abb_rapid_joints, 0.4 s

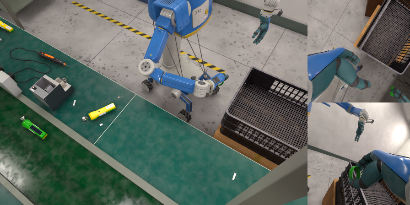R joints 12 61 -15 101 124 -66 -60, 470 -221 827, -7 51 -86, 31 83 47, 45, tips 15 15 124, 21 75 125, 4 74 126. L joints 95 76 -88 123 108 -57 147, 480 79 951, 1 -84 -54, -15 -53 83, 71, tips 15 -4 124, 21 -90 125, 4 -90 125. Torso joints 505. Base. Camera 837 -1057 2023, -39 33 -86, 71 70 -5
T_ROB_R: MoveAbsJ [12.5,60.8,-14.6,101.0,123.7,-65.8,-59.7], vmax, fine, tool0;
T_ROB_R: g_MoveTo 44.9;
T_ROB_R: Set_thumb [14.8,14.8,124.3];
T_ROB_R: Set_index [20.8,75.0,125.0];
T_ROB_R: Set_middle [3.5,74.5,125.9];
T_ROB_L: MoveAbsJ [95.4,76.0,-88.3,123.2,107.6,-57.1,147.0], vmax, fine, tool0;
T_ROB_L: g_MoveTo 70.7;
T_ROB_L: Set_thumb [15.2,-4.0,124.5];
T_ROB_L: Set_index [20.8,-89.9,125.1];
T_ROB_L: Set_middle [3.8,-89.7,125.3];
Set_torso [504.9];
Set_base [0.0,0.0,0.0];

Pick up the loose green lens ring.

T_ROB_R: MoveAbsJ [11.0,57.6,-13.7,105.0,131.2,-57.1,-41.2], vmax, fine, tool0;
T_ROB_R: g_MoveTo 30.3;
T_ROB_R: Set_thumb [14.7,34.8,120.5];
T_ROB_R: Set_index [20.3,67.7,123.9];
T_ROB_R: Set_middle [4.2,61.1,122.0];
T_ROB_L: MoveAbsJ [92.2,77.2,-87.7,122.6,109.5,-52.2,145.6], vmax, fine, tool0;
T_ROB_L: g_MoveTo 70.6;
T_ROB_L: Set_thumb [15.0,-3.8,124.5];
T_ROB_L: Set_index [21.1,-89.3,125.5];
T_ROB_L: Set_middle [3.8,-89.6,124.8];
